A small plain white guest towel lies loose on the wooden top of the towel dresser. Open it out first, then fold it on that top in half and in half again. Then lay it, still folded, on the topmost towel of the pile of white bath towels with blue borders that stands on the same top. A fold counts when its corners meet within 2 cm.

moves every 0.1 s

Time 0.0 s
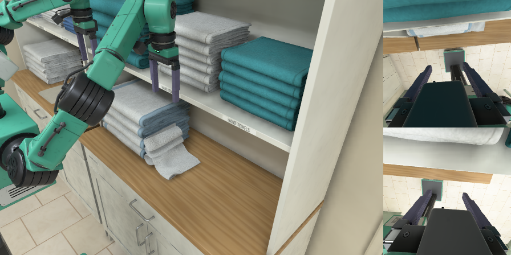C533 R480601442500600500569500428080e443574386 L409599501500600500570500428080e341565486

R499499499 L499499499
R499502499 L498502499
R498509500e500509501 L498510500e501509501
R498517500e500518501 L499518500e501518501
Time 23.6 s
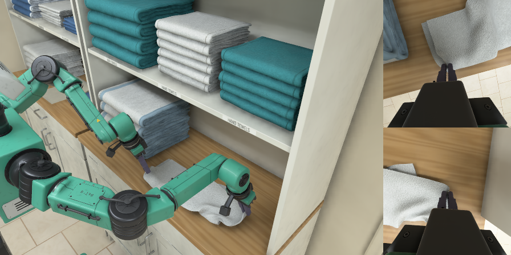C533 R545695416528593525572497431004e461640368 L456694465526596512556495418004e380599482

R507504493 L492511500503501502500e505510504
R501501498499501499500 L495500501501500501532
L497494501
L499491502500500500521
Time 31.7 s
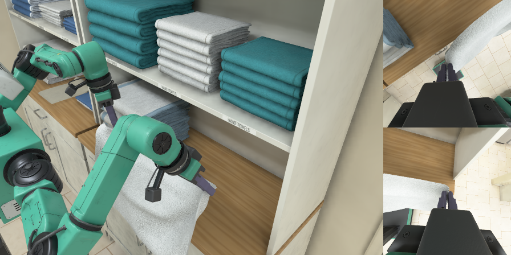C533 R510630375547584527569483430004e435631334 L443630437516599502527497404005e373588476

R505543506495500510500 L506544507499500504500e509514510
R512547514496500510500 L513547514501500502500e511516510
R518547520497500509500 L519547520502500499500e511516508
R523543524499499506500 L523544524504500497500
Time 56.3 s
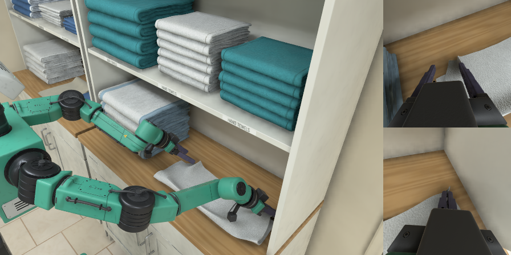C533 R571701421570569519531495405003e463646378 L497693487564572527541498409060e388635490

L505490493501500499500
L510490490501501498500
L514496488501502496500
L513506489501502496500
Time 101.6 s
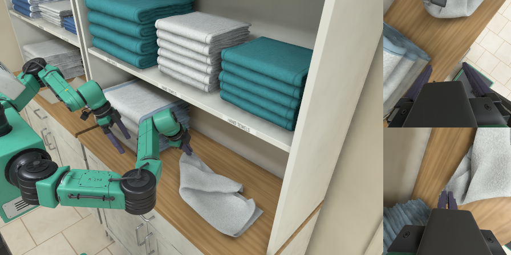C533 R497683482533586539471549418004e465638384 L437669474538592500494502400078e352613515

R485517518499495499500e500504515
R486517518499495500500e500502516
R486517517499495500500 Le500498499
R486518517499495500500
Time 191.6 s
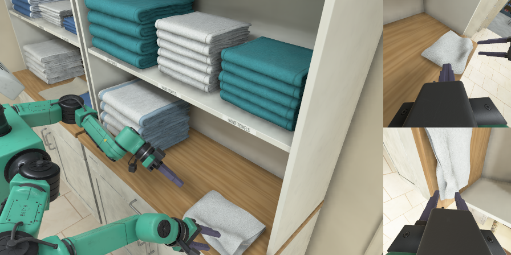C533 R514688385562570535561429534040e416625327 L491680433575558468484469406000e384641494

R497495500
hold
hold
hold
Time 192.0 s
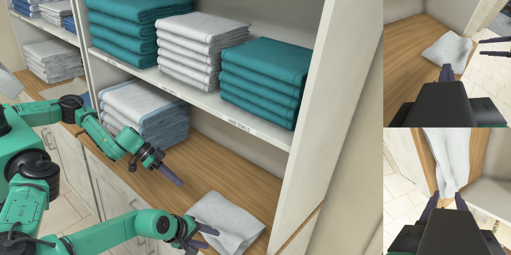C533 R514687385562571534562429534040e415625327 L491680433575558468484469406000e384641494

hold
R498499501
hold
hold
hold
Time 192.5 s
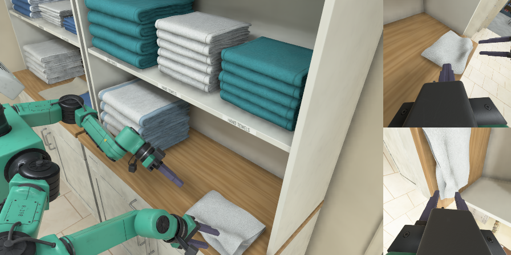C533 R514687385562571534562429534040e415625327 L491680433575558468484469406000e384641494

R509499502503508506487
R520499504506515513474
R524499505508516515500
R523500505508516515484
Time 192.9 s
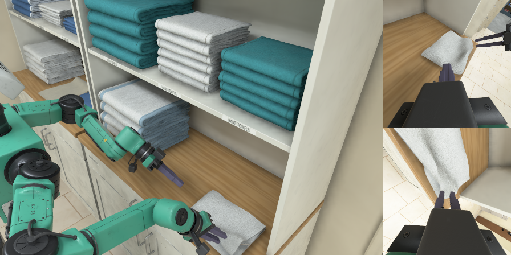C533 R522687387555578529578440514000e425627329 L491680433575558468484469406000e384641494

R519500504507515513500
R516502504505513511500
R513505502504510508500
R511507501503507506500
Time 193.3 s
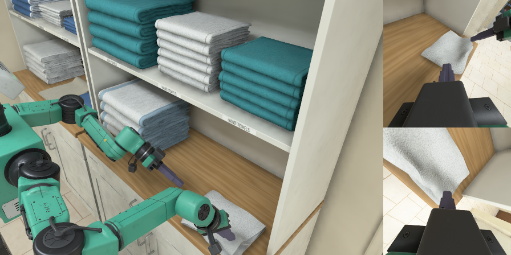C533 R529690388547584527588452495000e436629335 L491680433575558468484469406000e384641494

R507510499502504503500
R504511499501502501500
R501511498
R499510497
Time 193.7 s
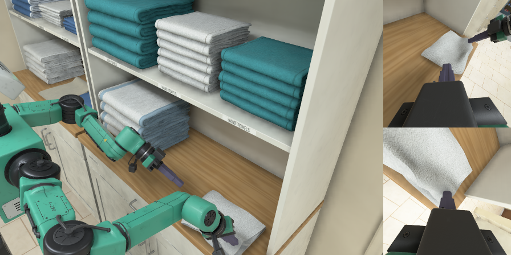C533 R532695388546585527589455492000e439630337 L491680433575558468484469406000e384641494

R498510497
R498507497
R498497498500501500500
R498487499501502502500
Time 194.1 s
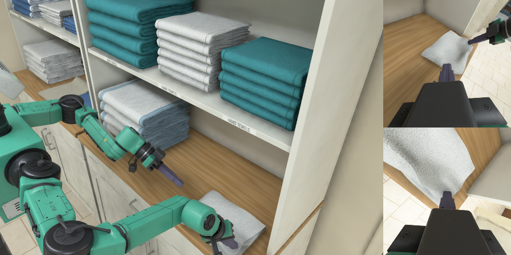C533 R531696387546585526589455491000e439630337 L491680433575558468484469406000e384641494

R498481504502506504500
R498479508503510506500
R498479511504514509500
R499478512505516511500
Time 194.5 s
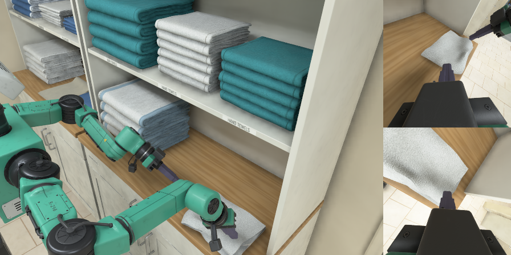C533 R531688390541588524590465474000e441630338 L491680433575558468484469406000e384641494

R499477514506518511500
R498478514506518511500
R498486509504512507500
hold
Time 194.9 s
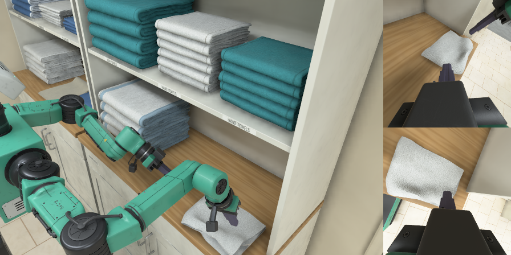C533 R531681395534591522586479454000e446631343 L491680433575558468484469406000e384641494

hold
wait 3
R499499500
hold
hold
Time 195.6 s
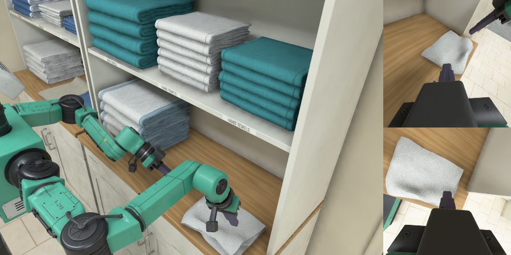C533 R531681395534591522586479454000e446631343 L491680433575558468484469406000e384641494

R497499502500500499510 L480495514499498505510
R496499504500500498507 L462491529498495509511
R494497506499501498500 L454488536498494511500
R493497507499501497504 L453489535499495512506
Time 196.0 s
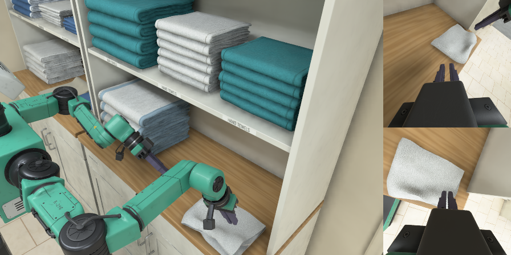C533 R530681397536591521585477454004e446631342 L476676444569566471494465406017e376637504

R495498506499501497500 L454490534499495512500
R495499506499500497505 L455491534500494512504e467479523
R494499508499500496500 L455491535500493512500
R492498510499501495505 L454492536501492512505
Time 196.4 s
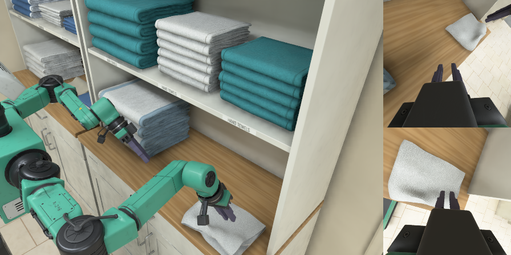C533 R528681400541589520584471453017e445631341 L457673459560576477509465407026e361630515

R491498511499501495500 L453492536501492511500
R491498512499501495505 L453492536501492511505
R491499512499501495500 L454493537502492511500e463486508
R490499512498501494506 L455493538502492511505
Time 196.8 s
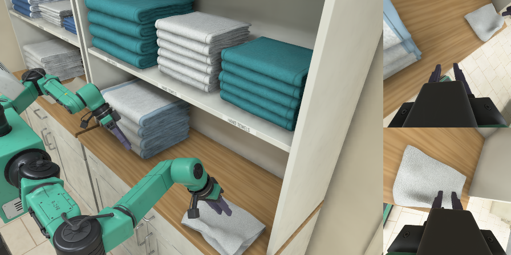C533 R524680405548586517581464453028e444631340 L438670474551585485525469408036e345625520

R490498514498501493500 L455494538502492511500
R489498515498502493508 L455494539502492511505
R488499516498502493500 L456494540503492510500
R488499517498501492507 L457494540503492510505
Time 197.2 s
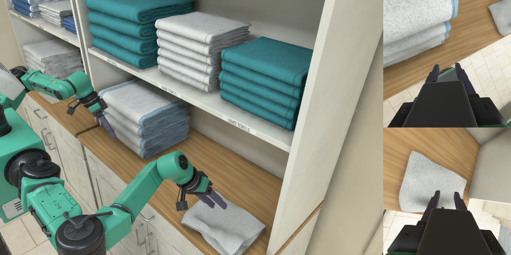C533 R520680411558581513575454452043e444631341 L420667491540591493539476411046e328624521

R488500517498501492500 L457495540503493509500
R487500518498502492504 L457495541503493509504
R487500517497502492500 L457494541503494508500
R487501517497501492500 L457495541504495507500
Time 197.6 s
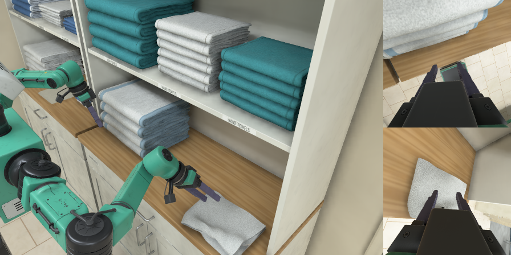C533 R515680419567574509568444452047e447633343 L402665508530595500550484415050e314625518

R488502517498501492500 L457495540504496507500
R488502517498502492505 L457495540504497506505
R488503517498502492500 L458496540504498505500
R488503517498502492500 L458496540504498504500
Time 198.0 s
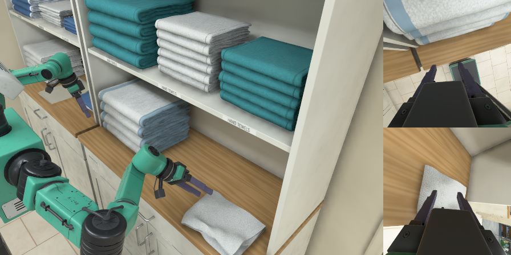C533 R510682426576565506559435452052e452637349 L384664525523597506554492416055e301628513

R489503515498501493500 L458495540504499503500
R490504513498501494500e511508518 L458496540504501502500
R492505511498501494500 L459496540503502502500
R493504511498501494500 L459495541503503501500
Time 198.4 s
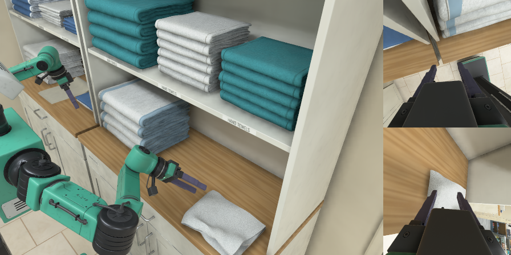C533 R506683432581558502552429453052e456640356 L367662542521597509552496415055e292631507

R492505510498501495500 L460495541504504500500
R493504509499501496500 L463496538504503500500
R496503505 L476497523502502500500
R498501501500500499500 L490498508
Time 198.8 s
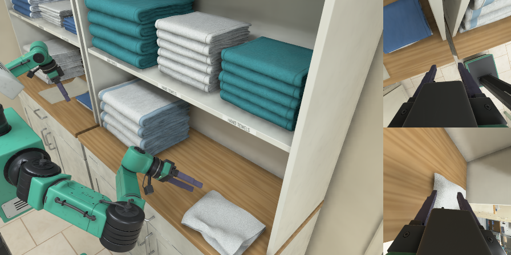C533 R504685436584554501548426454052e458644362 L355661555523597511548498413055e289632503

hold
hold
hold
hold
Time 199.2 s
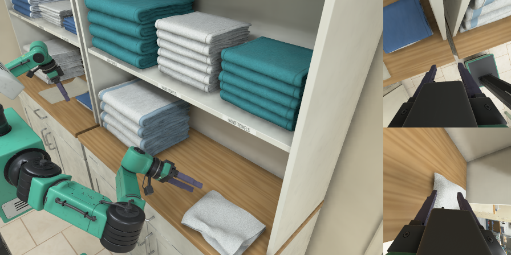C533 R504685435584554501548426454052e458644362 L355661554522597512549499413055e289632503

R500499499 L500499499
R501500498 L501499498
hold
hold
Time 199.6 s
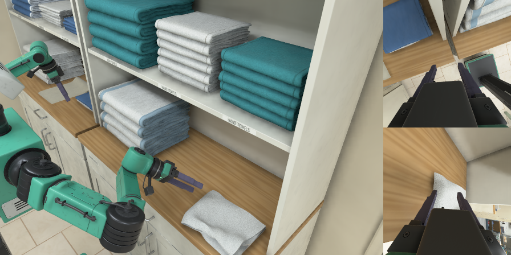C533 R504685435584554501548426454052e458644362 L355661554522597512549499413055e289632503

hold
R502510496
R506520493
R507523493
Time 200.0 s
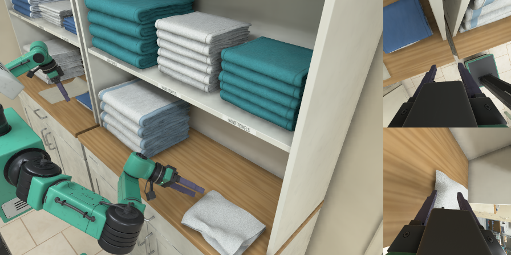C533 R506691434584554501548425454052e458645361 L355661554522597512549499413055e289632503

R506521493
R509513490
R513504486500500500493
R512500486
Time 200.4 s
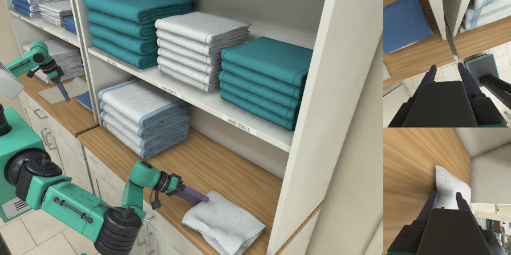C533 R510696429584554500548425454045e457645358 L355661554522597512549499413055e289632503

R509501489501500501485
R505503494503500503500
R502504498506500506490
R499503499508500508490
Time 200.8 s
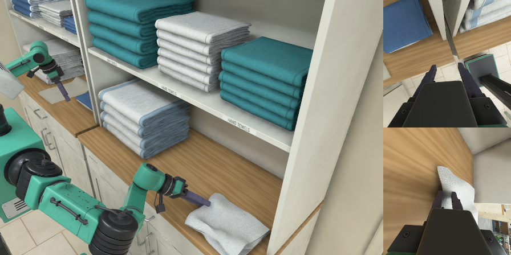C533 R512697427581559504553431450022e455643355 L355661554522597512549499413055e289632503

R498502500510500510490
R498501501511500512490
R499500500511500511494
R499498500507500507494
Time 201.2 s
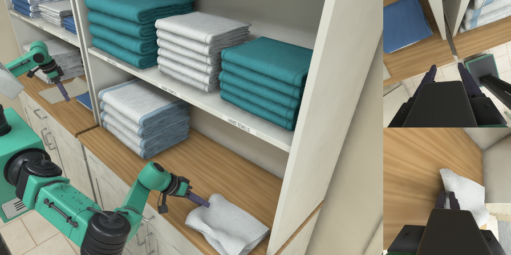C533 R512698428571569513562448441011e453639350 L355661554522597512549499413055e289632503

R499498499503500503494
R499499500
hold
hold
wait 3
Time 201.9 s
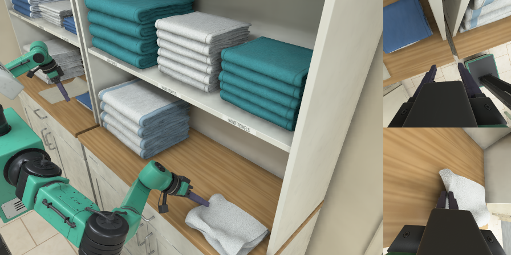C533 R512697428570570514562450440007e452638350 L355661554522597512549499413055e289632503

R499500500495500495500
R499500500489500489505
R499500500487500487500
R500499500487500486522 L500499500
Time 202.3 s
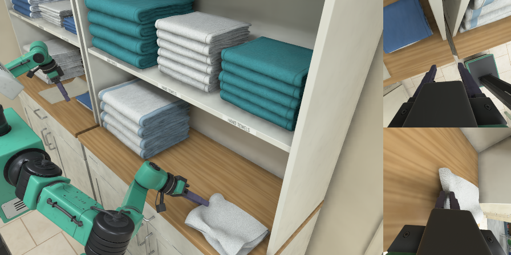C533 R511697428578562506555435447012e454642354 L355661554522597512549499413055e289632503

R501497498488500486500
R502495496489500488510
R504495494491500491500
R505496494494500494500
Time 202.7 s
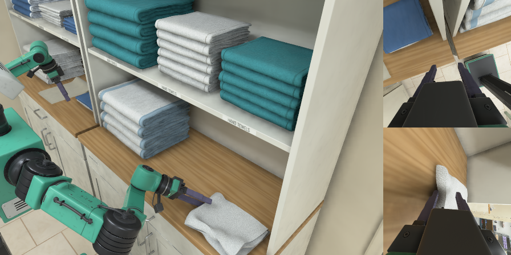C533 R513695427588548497543420459044e456646358 L355661554522597512549499413055e289632503

R507498492497500496500
R508499491
R508500491
R507500492
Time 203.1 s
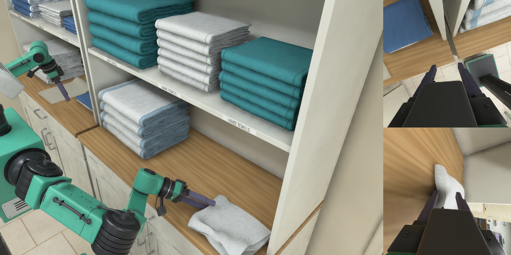C533 R516695424589545496540417461044e456645357 L355661554522597512549499413055e289632503

hold
hold
hold
hold
R495499503501500502500
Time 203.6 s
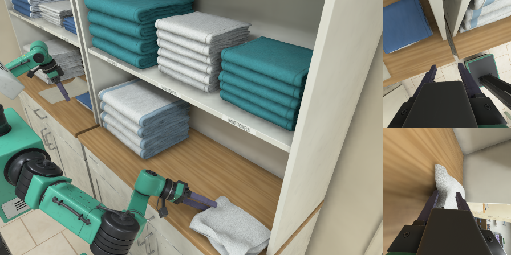C533 R517695423589545496540417461044e455645356 L355661554522597512549499413055e289632503

R491498507503500504504
R490497508505501507500
R492496507506503510509
R494496505507504512500
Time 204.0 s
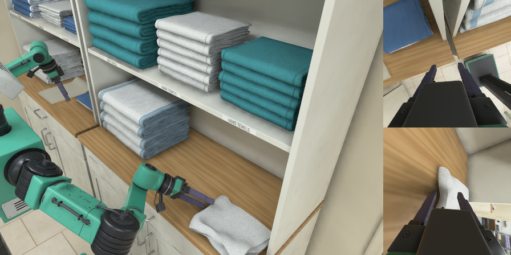C533 R513694426584554497547424455053e456644357 L355661554522597512549499413055e289632503

R495496504507504513504
R497495502507504514500
R498496501507504515503
R499496500508504516500
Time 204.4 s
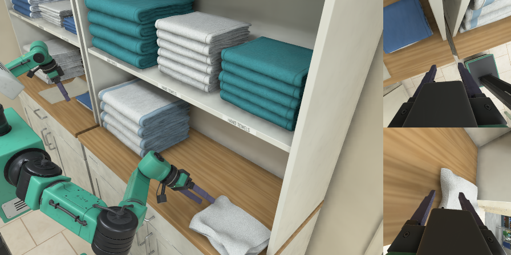C533 R512693427571570499558440445060e456641356 L355661554522597512549499413055e289632503

R500496498508503516503
R501497497507503516500
R502497497507503516503
R502497497507503516500
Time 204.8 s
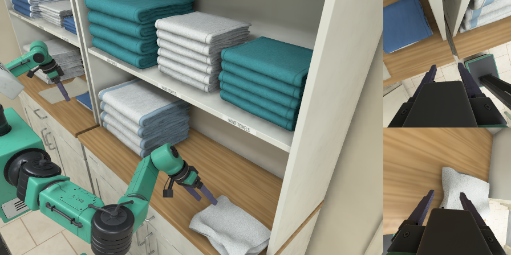C533 R513692427553585504567461437066e455638354 L355661554522597512549499413055e289632503

R501496497507503515500
R500497499504502510500
hold
hold
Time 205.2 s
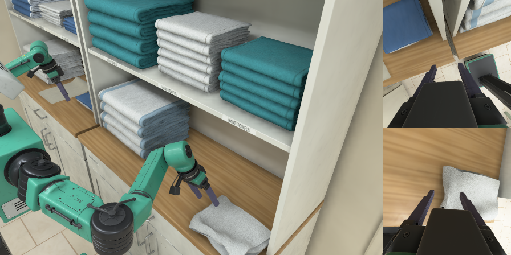C533 R513691426540591508570476433066e456637355 L355661554522597512549499413055e289632503

hold
R500501499506499496496
R501502498512499492492
R500502497514498490500
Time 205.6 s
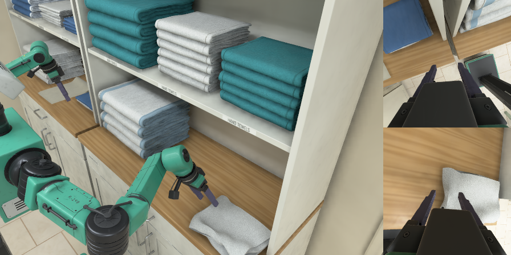C533 R514692426545588516569477432058e453636350 L355661555522597511549499413055e289632503

R500501498513498490495
R500503499512498491500
R501505500511498493500
R501506500510498494500
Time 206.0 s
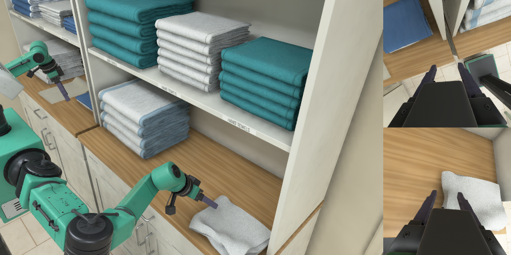C533 R514693426555577532568480430053e446632343 L355661554522597512549499413055e289632503

R500508499508499495497e493500492
R499510499506499497500e496502495
R499511499504499499500e499502498
R499511499
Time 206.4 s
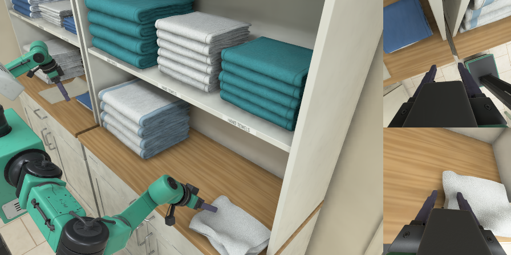C533 R514697426558571540569484429050e444632341 L355661554522597512549499413055e289632504

R499511499501500500500
hold
R499503499
hold
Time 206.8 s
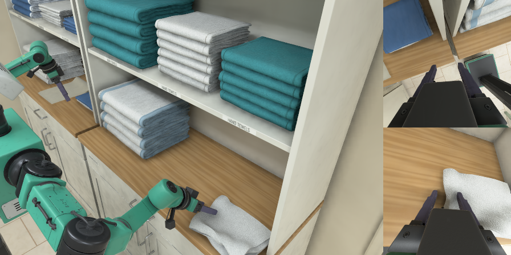C533 R514700426558571540569484429050e445633341 L355661554522597512549499413055e289632503

hold
R501502498499500500488
R502502496498500500480
R502501496498500499500
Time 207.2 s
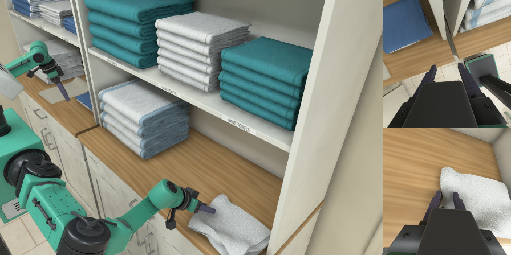C533 R515700425559570540569482430031e445633341 L355661554522597512549499413055e289632503

R502502496498500498490
R503502495497501498500
R503502494496501498490
R504502494496500498500
